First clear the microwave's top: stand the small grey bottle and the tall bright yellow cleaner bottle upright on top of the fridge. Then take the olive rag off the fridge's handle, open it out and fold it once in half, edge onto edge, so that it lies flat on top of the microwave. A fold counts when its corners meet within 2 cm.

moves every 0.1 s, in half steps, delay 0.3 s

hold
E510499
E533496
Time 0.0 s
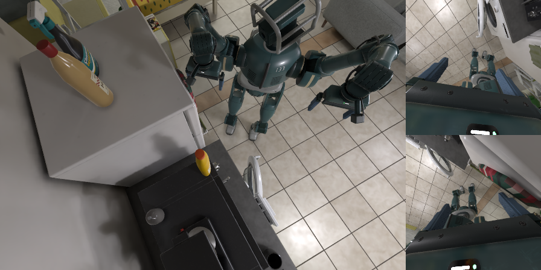C572 R491670353501600500404501529110e481651419 L599670321500600499404500529110e643651370

E559492
E572490
E563492
hold
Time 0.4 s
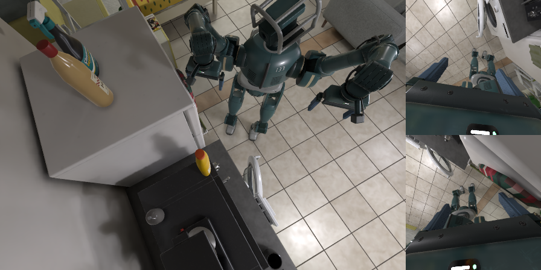C572 R491670353501600500404501529110e481651419 L599670321500600499404500529110e643651370

hold
hold
hold
hold
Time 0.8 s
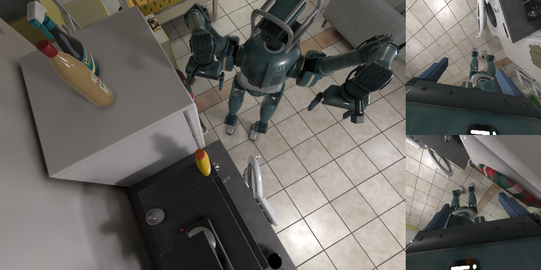C572 R491670353501600500404501529110e481651419 L599670321500600499404500529110e643651370

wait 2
R514502485494506500500e499502496
R532504466486516499500e498504489
R559506443475528493500e494508481
R578506425467536487500e492510475
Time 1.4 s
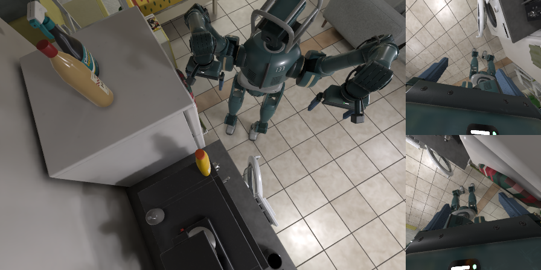C572 R491670353501600500404501529110e481651419 L599670321500600499404500529110e643651370

R590504418462542472500e482516473
R594502419461544459500e472522474
R591498428466544447500e463530477
R584494438472540442500e467524487
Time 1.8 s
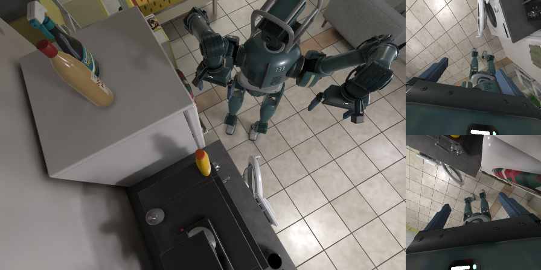C572 R502671342504599483411511545110e480652415 L599670321500600499404500529110e643651370

R578492447478536436500e472520498
R575492455484534434500e476516503
R570492459487532431500e476516503
R565492461491530430500e477514504
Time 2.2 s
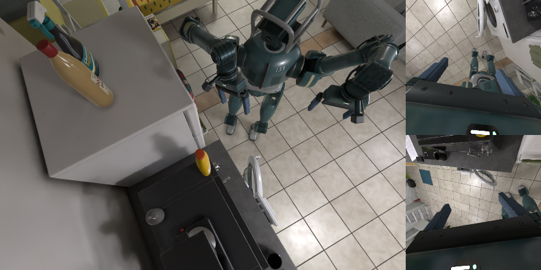C572 R521671327526586457440550562110e474657410 L599670321500600499404500529110e643651370

R560492465496528429500e481512503
R557492468496526429500e487508503
R554492471497526428500
R548492473499524429500
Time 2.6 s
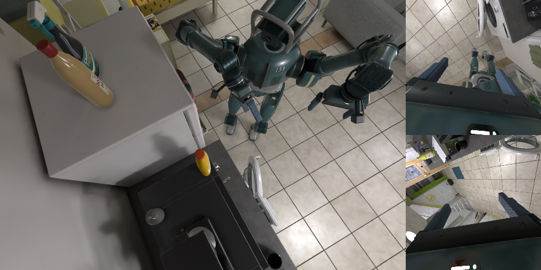C572 R536669318551562441487574566110e470660411 L599670321500600499404500529110e643651370

R547494474499522429500
R545494476499520426500
R542492478497518428500
R537492478496518426500e543482476
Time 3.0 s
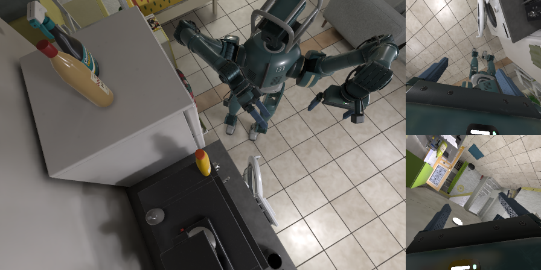C572 R547667311563531429537568563110e469661411 L599670321500600499404500529110e643651370

R531494478493518426500e527504449
R523496477492518427500
R520498477489514427500
R518498481484512428500
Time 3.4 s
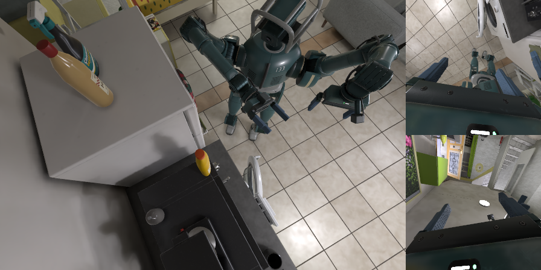C572 R556666306559497420575538554110e477656409 L599670321500600499404500529110e643651370

R512502481482512428500e538556402
R505504479477510429500e548564401
R498508480472506429500e551576404
R490512480467502430500e555584411
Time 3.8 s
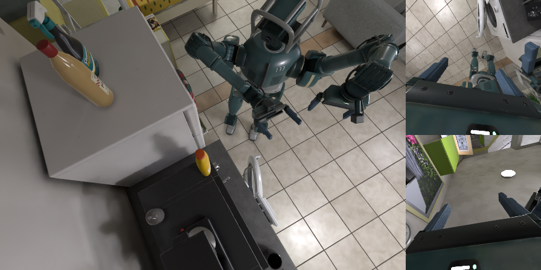C572 R561667302539464415590496543110e482663392 L599670321500600499404500529110e643651370

R479520479464500433500e556590424
R469526480461496435500e551592436
R456536478460492437500e544596447
R442546477458488438500e535598458
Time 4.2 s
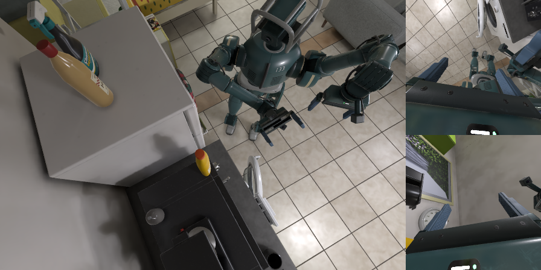C572 R561669297509436423580459543110e493678372 L599670321500600499404500529110e643651370

R426556477458484441500e524592470
R416564478460478442500e510602478
R409566479464476441500e498612486
R405572480464476438500e499620496
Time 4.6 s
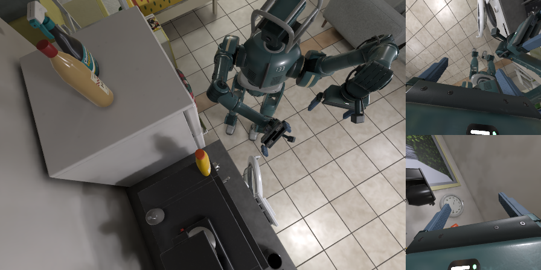C572 R552676292477420444553442562110e502698360 L599670321500600499404500529110e643651370

R406570484466478437500e507608502
R413568486466480437500e518592508
R414566488464484436500e531578510
R418564489466488437500e532550506
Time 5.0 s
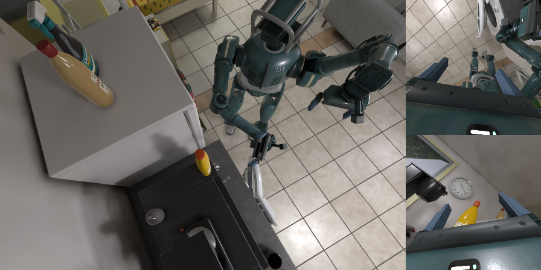C572 R533690288449423462516448584110e503721357 L599670321500600499404500529110e643651370

R424562493466490437500
R432556493467494439500
R448544495473496449500
R465530496481498463500
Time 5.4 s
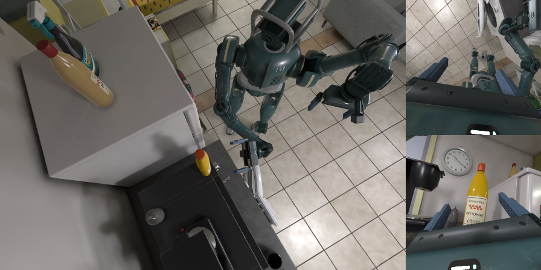C572 R514705285421445472486471595110e509737359 L599670321500600499404500529110e643651370

R480516499490498480500
hold
hold
hold
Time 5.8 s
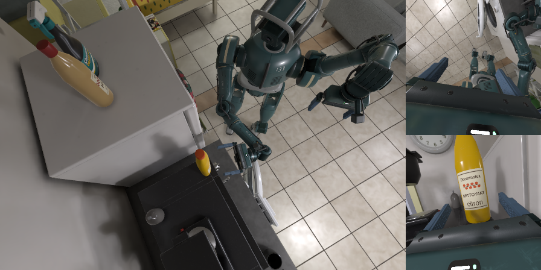C572 R503715285406473478477498597110e512739359 L599670321500600499404500529110e643651370

hold
R486500496500502503500
R472500493498502504500
R461502489498504504500
R455504489500504506500
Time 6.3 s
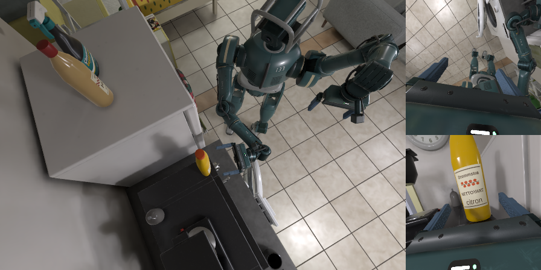C572 R502716285406475478477500597110e512739359 L599670321500600499404500529110e643651370

R455504489
R458504489500502503500
R462502491
R466502492
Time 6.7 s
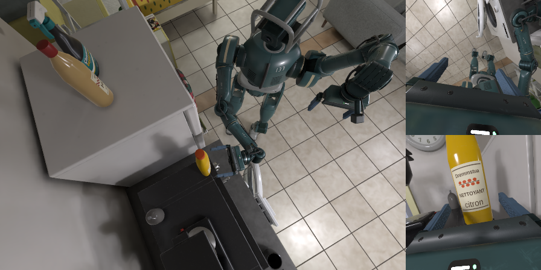C572 R494716283406472480479500598110e509739359 L599670321500600499404500529110e643651370

R469502495
R475502496
R483502496
hold
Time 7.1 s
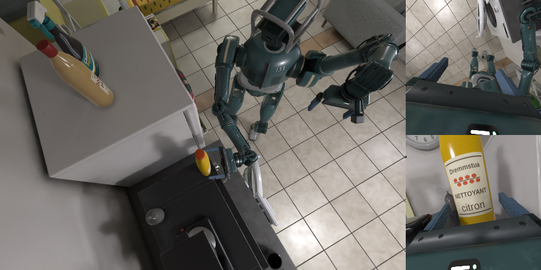C572 R486717281406471481480500598110e506739359 L599670321500600499404500529110e643651370

R500500500
R501500501500500500494
hold
hold
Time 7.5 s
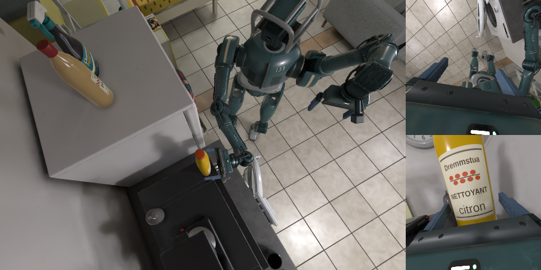C572 R482717280406471481480500598110e504739359 L599670321500600499404500529110e643651370

R501500499500500500494
hold
R500500500500500500494
hold
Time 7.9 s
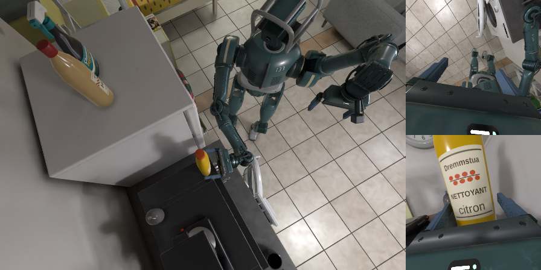C572 R482717280406471481480500598104e504739359 L599670321500600499404500529110e643651370

R500500500500500500494
hold
R500500500500500500494
hold
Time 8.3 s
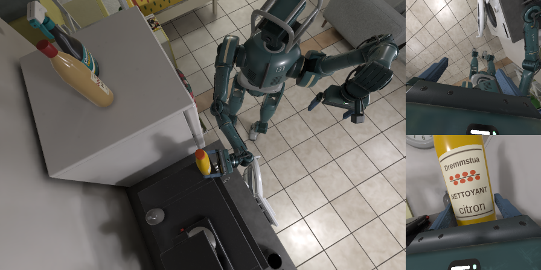C572 R482717280406471481480500598092e504739359 L599670321500600499404500529110e643651370

hold
R500498500500500500494
R501488501
R504476502
R507464502
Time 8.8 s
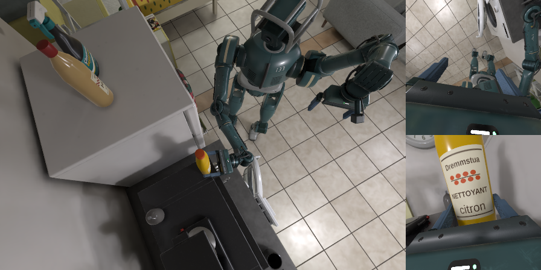C572 R483717280406471481480500598084e504739359 L599670321500600499404500529110e643651370

R507464502
R504474502
hold
hold
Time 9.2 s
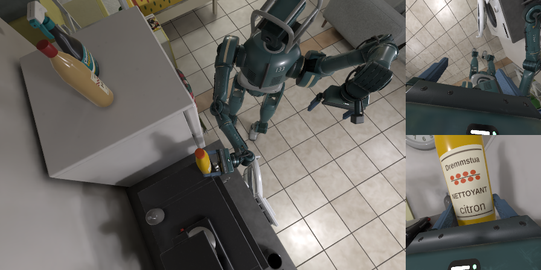C572 R483713280406472481480500598083e504738359 L599670321500600499404500529110e643651370

hold
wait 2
R497494518510510505492
R496492538522520507500
R495488555532528509500
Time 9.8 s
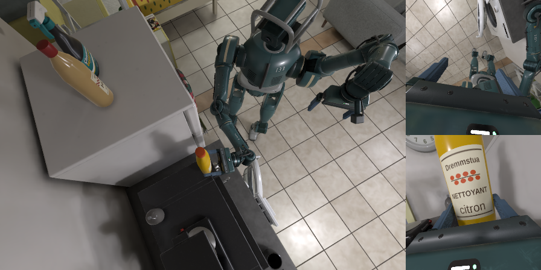C572 R484711280406471481480500598083e504736359 L599670321500600499404500529110e643651370

R493484565538536509500e475516508
R492482566542540508500e490528509
R492482560544542507500e499530508
R492482555544542504500e505526506
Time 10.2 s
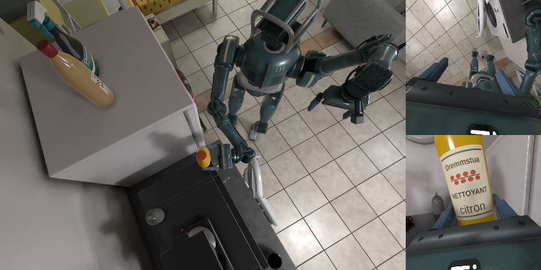C572 R483710288405469490496481598083e500738360 L599670321500600499404500529110e643651370

R491482548544542501500e510520505
R490480541544540498500e517518504
R490480533544540498500e521516503
R484482525546538494500e524510500
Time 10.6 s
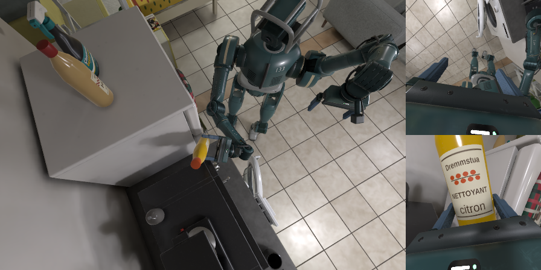C572 R481707300406467507524449583083e499744362 L599670321500600499404500529110e643651370

R481482517546538491500e527502497
R476480506545534490500e519488494
R470482497548532487500e508476491
R460482485549528486500
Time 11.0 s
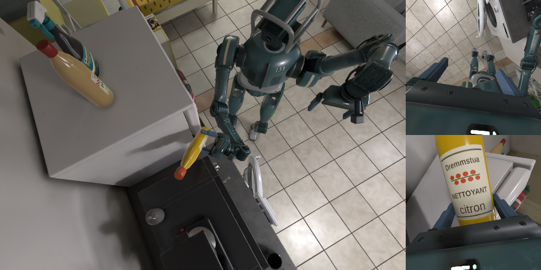C572 R478703306408466521540424551083e503747362 L599670320500600499404500529110e643651370

R448484474549524483500
R435486466546516483500
R429490459545508481500
R425494457542500484500
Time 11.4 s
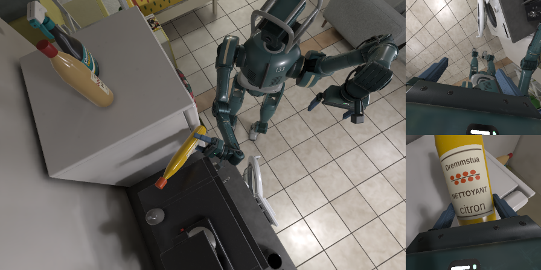C572 R470701304410466528538408509083e506742360 L599670321500600499404500529110e643651370

R423496459536494487500
R420498458533490489500
R423498461529488490500
R437498471522488494500
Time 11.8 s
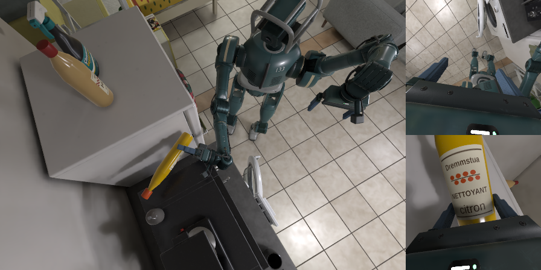C572 R455700296407471521524406475083e504732358 L599670320500600499404500529110e643651370

R452498479516490497500
R474496489507494499500
R490494498
R501494501497498503500
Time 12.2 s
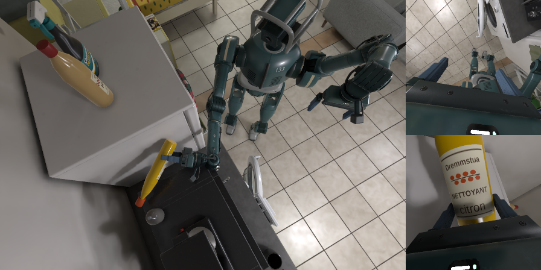C572 R440701288403475508519412457083e500726358 L599670320500600499404500529110e643651370

hold
hold
L488496487493494507500e502504487
R503494503496500504500 L472494469486486515500e501510477
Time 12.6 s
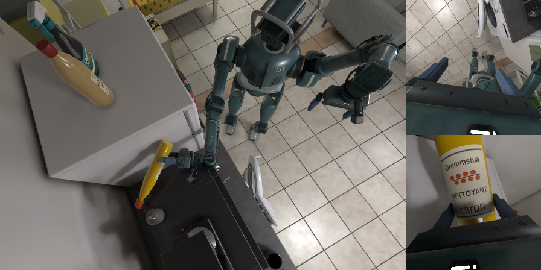C572 R438701287403476505519413455083e498726358 L599670321500600499404500529110e643651370

L451490445479478524500e501516467
L435488427471472531500e498520462
L427484421467470535500e498520462
R500496503 L429484424467470535500e498520467
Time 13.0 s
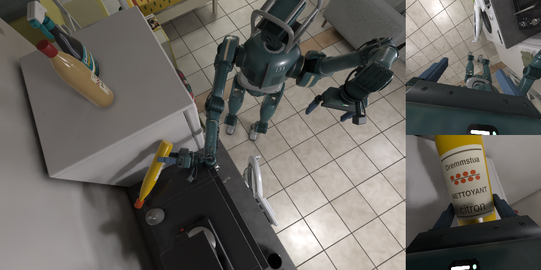C572 R438701287403475505520413456083e498726358 L595669316493599492403495522110e643652368

L444486437473474530500e497516476
L462490457480482520500e499508487
L480494478489490512500
L493498495496498504500
